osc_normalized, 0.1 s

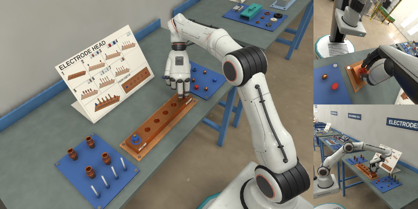R 583 -119 63, 0 0 -100, -69 72 0, 19, tips 21 46 177, 34 85 178, 9 86 178, -14 61 79, -31 59 72. Base. Camera 46 449 826, 54 -41 -73, -66 -75 -7

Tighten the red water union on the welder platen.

[-0.005, 0.001, 0.000, 0.001, 0.000, 0.209, 0.69, 0.000, -0.009, 0.003, 0.000, 0.000, 0.000, 0.000, 0.000, 0.000, 0.000, 0.000, 0.000, 0.000, 0.000, 0.000, 0.000, 0.000, 0.000]
